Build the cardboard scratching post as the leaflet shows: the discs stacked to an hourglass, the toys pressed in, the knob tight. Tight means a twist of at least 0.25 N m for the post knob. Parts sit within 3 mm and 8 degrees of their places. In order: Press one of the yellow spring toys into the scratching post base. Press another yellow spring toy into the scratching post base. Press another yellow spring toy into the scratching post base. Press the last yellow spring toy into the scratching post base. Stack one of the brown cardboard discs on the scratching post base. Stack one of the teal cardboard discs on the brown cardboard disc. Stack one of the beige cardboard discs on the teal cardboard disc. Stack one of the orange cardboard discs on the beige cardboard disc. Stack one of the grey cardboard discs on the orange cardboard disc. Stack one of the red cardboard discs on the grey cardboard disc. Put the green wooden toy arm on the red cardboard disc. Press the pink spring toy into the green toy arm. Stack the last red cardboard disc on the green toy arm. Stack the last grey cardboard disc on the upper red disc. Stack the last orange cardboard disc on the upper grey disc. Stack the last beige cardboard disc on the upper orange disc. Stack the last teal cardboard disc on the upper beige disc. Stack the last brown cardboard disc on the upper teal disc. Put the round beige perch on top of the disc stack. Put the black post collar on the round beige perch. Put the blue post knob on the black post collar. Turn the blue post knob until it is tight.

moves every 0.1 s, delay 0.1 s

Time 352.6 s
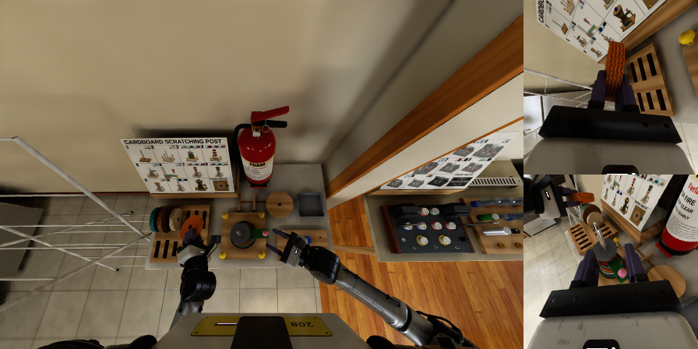C569 R506657253414530541544502590042e616639187 L441662255463546581540586470017e433634141 E500569

L521491500510511511500
L522491500510510511500
L522490499510510511500
L521491498510511511500
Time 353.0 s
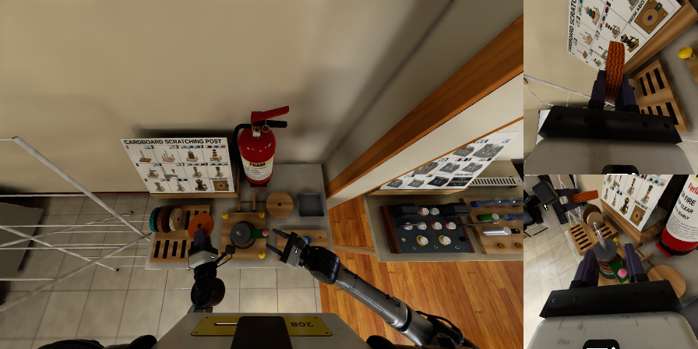C569 R506657253414530541544502590042e616639187 L451658255470527592522595479017e433633140 E500569

L520491498511511511500
L520492497511511511500
L522492496510510510500
L528493493507507507500
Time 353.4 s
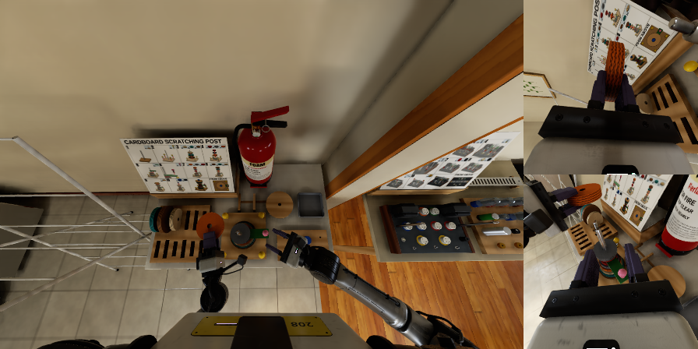C569 R506657253414530541544502590042e616639187 L460655253483509598503600492017e425634142 E500569

L535494492504504504500
L541501493
L539508495
L524510498
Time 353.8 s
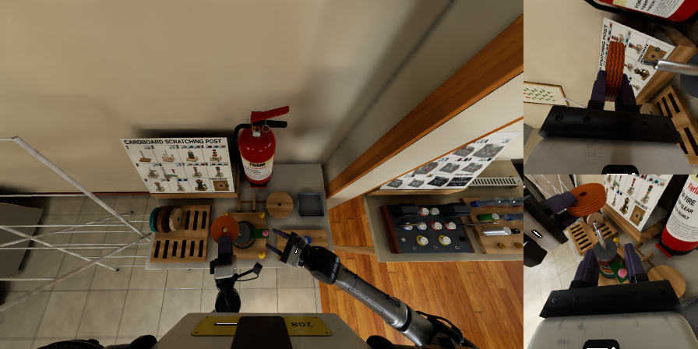C569 R506657253414530542544502590042e616639187 L475654250487503599497600497017e432637144 E500569

L507509500
L498506500
L498503500
hold
